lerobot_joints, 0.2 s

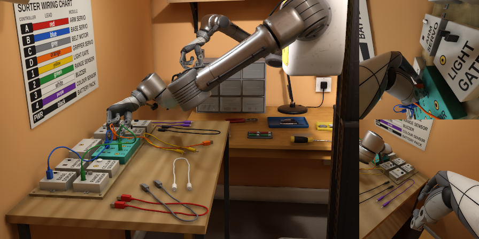R joints 5 55 7 131 75 -81 23, 498 -345 201, -12 32 -94, 94 34 0, 10, tips 17 32 122, 18 70 123, 6 47 80, -11 44 71. L joints 56 19 -77 77 8 -98 56, 710 125 52, 4 70 -72, -100 3 -3, 2, tips 17 -38 134, 17 -64 135, 7 -49 68, -12 -47 60. Torso joints 760. Base. Camera 206 1549 545, 18 -94 -28, -98 -18 -4
{"right_j1.pos": 5.3, "right_j2.pos": 54.5, "right_j3.pos": 7.4, "right_j4.pos": 130.8, "right_j5.pos": 74.6, "right_j6.pos": -80.6, "right_j7.pos": 23.3, "right_grip.pos": 10, "right_thumb_x.pos": 16.6, "right_thumb_y.pos": 31.7, "right_thumb_z.pos": 122.4, "right_index_x.pos": 18.1, "right_index_y.pos": 69.8, "right_index_z.pos": 123.4, "right_middle_x.pos": 6.5, "right_middle_y.pos": 46.5, "right_middle_z.pos": 79.8, "right_ring_x.pos": -10.9, "right_ring_y.pos": 43.9, "right_ring_z.pos": 71.0, "left_j1.pos": 56.1, "left_j2.pos": 19.4, "left_j3.pos": -76.7, "left_j4.pos": 76.6, "left_j5.pos": 8.2, "left_j6.pos": -97.7, "left_j7.pos": 55.8, "left_grip.pos": 2, "left_thumb_x.pos": 16.6, "left_thumb_y.pos": -38.2, "left_thumb_z.pos": 133.5, "left_index_x.pos": 16.9, "left_index_y.pos": -63.9, "left_index_z.pos": 135.1, "left_middle_x.pos": 7.1, "left_middle_y.pos": -48.6, "left_middle_z.pos": 67.8, "left_ring_x.pos": -11.6, "left_ring_y.pos": -47.2, "left_ring_z.pos": 60.1, "t1.pos": 759.8, "forward.pos": 0.0, "left.pos": 0.0, "turn_left.pos": 0.0}

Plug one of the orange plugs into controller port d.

{"right_j1.pos": 5.1, "right_j2.pos": 54.5, "right_j3.pos": 7.5, "right_j4.pos": 130.9, "right_j5.pos": 74.6, "right_j6.pos": -80.6, "right_j7.pos": 23.3, "right_grip.pos": 10, "right_thumb_x.pos": 16.7, "right_thumb_y.pos": 32.3, "right_thumb_z.pos": 121.6, "right_index_x.pos": 17.9, "right_index_y.pos": 68.7, "right_index_z.pos": 122.8, "right_middle_x.pos": 6.3, "right_middle_y.pos": 47.0, "right_middle_z.pos": 79.4, "right_ring_x.pos": -10.9, "right_ring_y.pos": 43.9, "right_ring_z.pos": 71.1, "left_j1.pos": 57.0, "left_j2.pos": 19.9, "left_j3.pos": -77.0, "left_j4.pos": 77.6, "left_j5.pos": 9.3, "left_j6.pos": -98.4, "left_j7.pos": 56.1, "left_grip.pos": 1, "left_thumb_x.pos": 16.7, "left_thumb_y.pos": -38.9, "left_thumb_z.pos": 132.6, "left_index_x.pos": 16.9, "left_index_y.pos": -63.9, "left_index_z.pos": 134.1, "left_middle_x.pos": 7.0, "left_middle_y.pos": -48.6, "left_middle_z.pos": 67.9, "left_ring_x.pos": -11.6, "left_ring_y.pos": -47.2, "left_ring_z.pos": 60.2, "t1.pos": 760.0, "forward.pos": 0.0, "left.pos": -0.2, "turn_left.pos": 0.0}
